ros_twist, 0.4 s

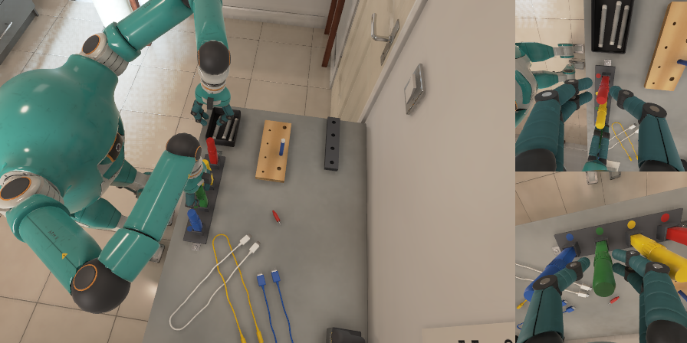R 436 -93 117, 0 0 -100, 14 99 0, 32, tips 0 -25 146, 12 24 147, -12 24 147. L 438 101 198, -12 0 -99, 99 1 -12, 24, tips 0 21 146, 12 -20 146, -12 -21 146. Base. Camera 639 -433 948, -6 46 -89, 99 15 2

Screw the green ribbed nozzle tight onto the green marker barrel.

right_twist: {linear: {x: 0.005, y: 0.001, z: 0.000}, angular: {x: -0.01, y: -0.01, z: 2.08}}
right_gripper: {position: 0.031}
right_thumb: {thumb_x: 0.000, thumb_y: 0.000, thumb_z: 0.000}
right_index: {index_x: 0.000, index_y: 0.000, index_z: 0.000}
right_middle: {middle_x: 0.000, middle_y: 0.000, middle_z: 0.000}
left_twist: {linear: {x: 0.000, y: 0.000, z: 0.000}, angular: {x: 0.00, y: 0.00, z: 0.00}}
left_gripper: {position: 0.025}
left_thumb: {thumb_x: 0.000, thumb_y: 0.000, thumb_z: 0.000}
left_index: {index_x: 0.000, index_y: 0.000, index_z: 0.000}
left_middle: {middle_x: 0.000, middle_y: 0.000, middle_z: 0.000}
cmd_vel: {linear: {x: 0.000, y: 0.000}, angular: {z: 0.000}}
